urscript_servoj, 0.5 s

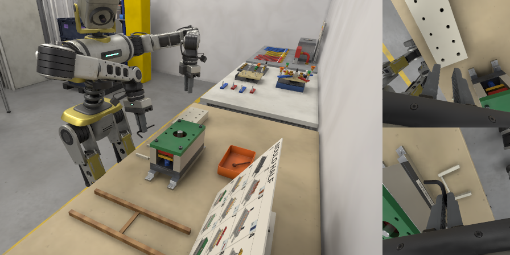R joints 107 35 -114 131 -103 75 -162, 355 -114 966, 26 -4 -97, -95 18 -26, 5. L joints 105 49 -94 115 -78 92 -57, 389 181 1052, 0 0 -100, 85 -53 0, 22. Torso joints 442. Base. Camera 889 -780 1436, -39 79 -47, 88 47 6
servoj([1.8694, 0.6093, -1.9846, 2.2881, -1.8037, 1.3004, -2.8251]) # right
rq_move(243) # right
servoj([1.8252, 0.8614, -1.6480, 2.0090, -1.3693, 1.6056, -0.9881]) # left
rq_move(205) # left
set_torso([0.442])
set_base([0.000, 0.000, 0.0000])

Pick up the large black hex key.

servoj([1.8725, 0.7453, -1.8101, 1.8389, -1.1542, 1.4170, -2.9127]) # right
rq_move(255) # right
